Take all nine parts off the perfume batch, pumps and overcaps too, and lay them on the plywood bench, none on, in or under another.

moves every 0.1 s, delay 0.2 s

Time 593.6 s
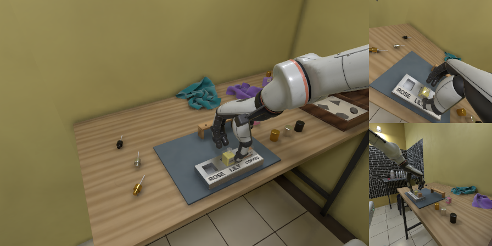C535 R527611370499600500452500588050t521531676i534602678m509602678r486557593l470556584e589497262

R501506500
hold
hold
hold
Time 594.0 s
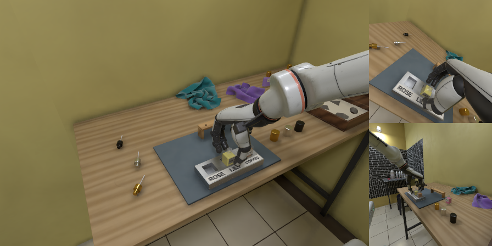C535 R527615370500600500452501588048t521532676i534601678m509601678r486557594l469556585e588497265

R500500500t500504500i500494500m500495500
hold
Rt500504500i500493500m500495500
Rt500504500i500494500m500495500
Ri500494500m500495500
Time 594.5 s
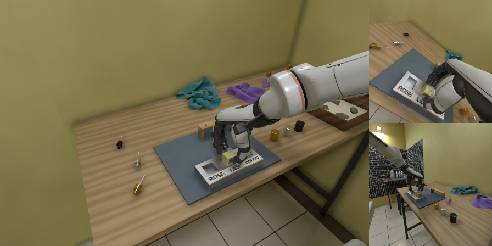C535 R527615370500600500452500588041t521535676i534596678m509597678r486557594l469556585e588496265

Rt500504500i500499499m500495500
Rt500504500m500499500
Rt500504500
Rt500502500i499495500m500497499r500500499l501500499
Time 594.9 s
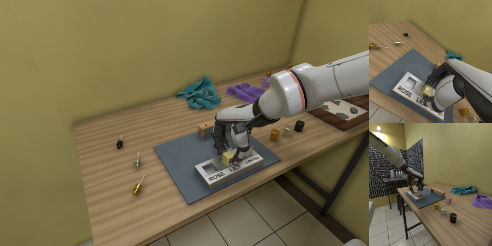C535 R527615370500600500452500588032t521538676i534592679m509592678r486557594l469556585e588496265

Rt500505499i499492499m500494498r500500496l501500496
Rt501509497i499491498m500492497
Rr500500496l501501496
Rm499495498r500500496l501501496
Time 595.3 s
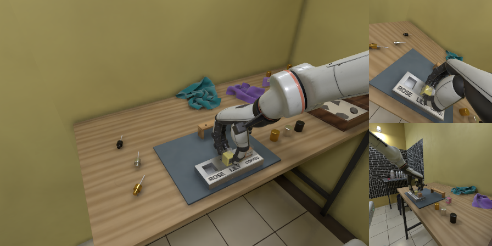C535 R527615370500600500452500588030t521540677i534592679m509592678r486557593l470556583e588496265

Ri499494499r500500496
Rr500501496l500501497
Rr500501496l500501497
hold
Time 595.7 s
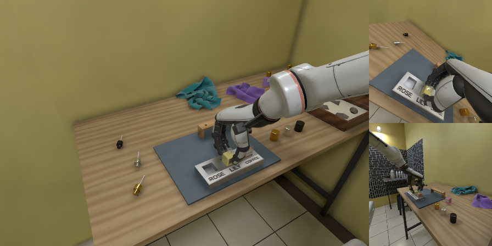C535 R527615370500600500452500588029t522540676i534591678m509591678r486557587l470557578e588496265

R501498500i499493498r499501496l500501497
R501496500
R501494500
R501493500i499494498r500502498l500501498
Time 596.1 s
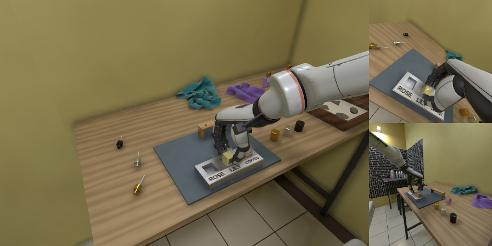C535 R527615370500600500452500588029t522540676i534591678m509591678r486558583l470558575e588496265

R501493500
R501493499
R500494499
R500494500
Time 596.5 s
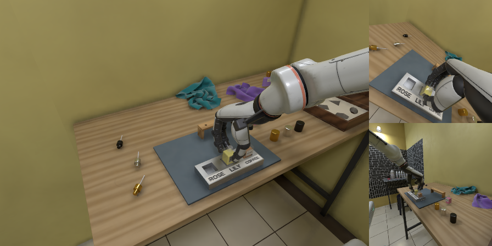C535 R527612371500600500452500588029t522540676i534591678m509591678r486560580l469560572e588497263

R501494500
R501494500
R501494500
R501494500
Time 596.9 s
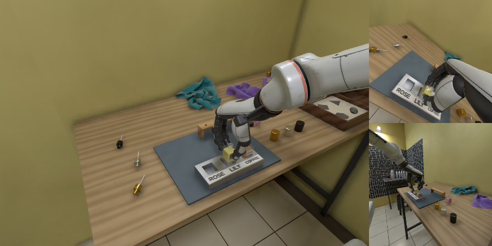C535 R527610370500600500452500588029t521540676i534590678m509591677r486560579l469560572e589497262

hold
R500498500
hold
hold
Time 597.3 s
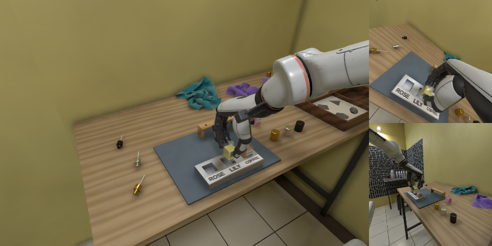C535 R527608370500600500452500588029t521540676i534590678m509591677r486560579l469560572e590497261

R500494501
R500488502
R499482504
R499478505t500510498m500496499r499501500
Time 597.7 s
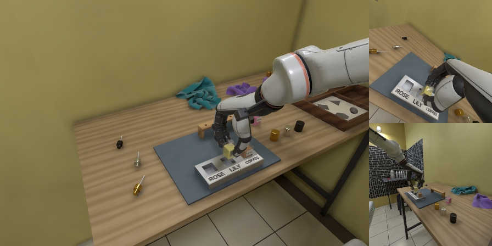C535 R527606371500600500452500588029t521540676i534590678m509591677r486560579l469560572e590497261

R499477506
R501480506
R504484509
R507488512
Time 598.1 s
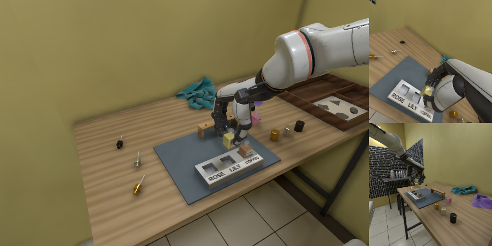C535 R527597373500600500452500588029t521540676i534590678m509591678r485561580l469560572e591498259

R511493514
R514497516
R516500517
R516499518
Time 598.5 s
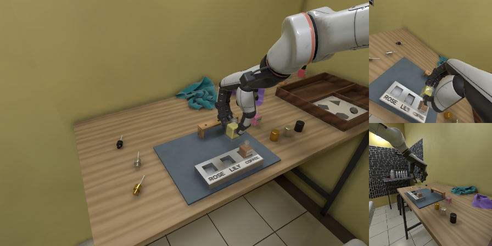C535 R530593378500600500452500588029t521540676i534590678m509591678r485561580l469560572e589497260

R516500518
R516499518
R516500518
R517500518
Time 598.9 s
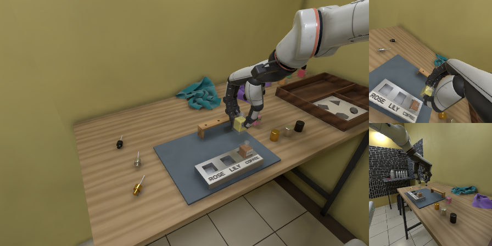C535 R537593386500600499452501588029t521540676i534590678m509591678r485561580l469560572e585496264

R517500518
R517500518
R517500518
R516501517
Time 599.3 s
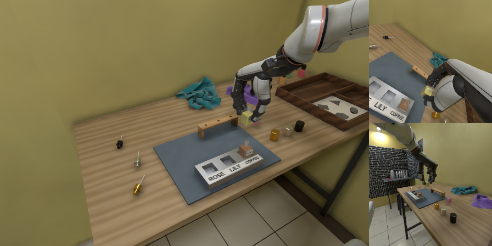C535 R544593394500600499452501588029t521540676i534590678m509591678r485561580l469560572e583496270

R516501517
R516501517
R516500517
R517500518
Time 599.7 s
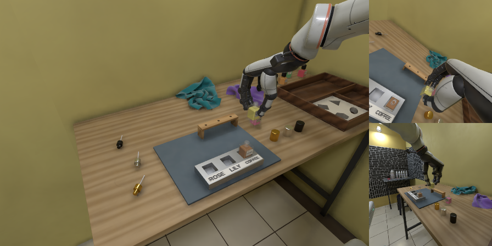C535 R551594402500600499452501588029t521540676i534590678m509591678r485561580l469560572e582495277

R517501518
R516500518
R516499517
R516499516
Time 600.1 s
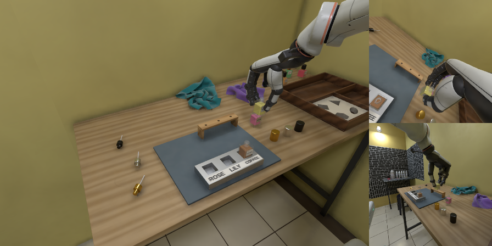C535 R559595410500600499452501588029t521540676i534590678m509591678r485561580l469560572e581496285

R516500517501501500500
R516500518
R516500518
R516499517
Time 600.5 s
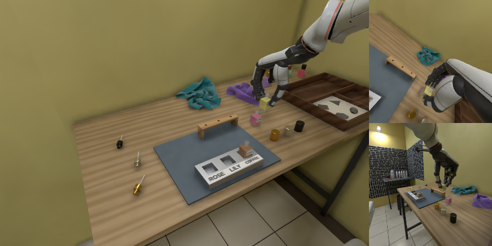C535 R566595417500600499453500588029t521540676i534590678m509591678r485561580l469560572e582497292

R516500518
R516500518
R516502517
R514503514t502510498m500495498
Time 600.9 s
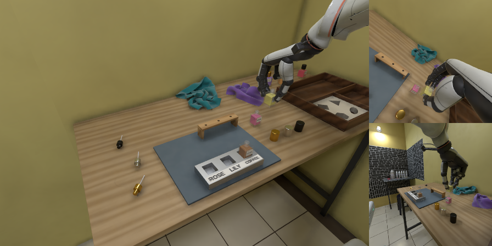C535 R573595425500600499452500588029t521540676i534590678m509591678r485561580l469560572e583498300

R511509512
R508514510
R506519509
R504521507
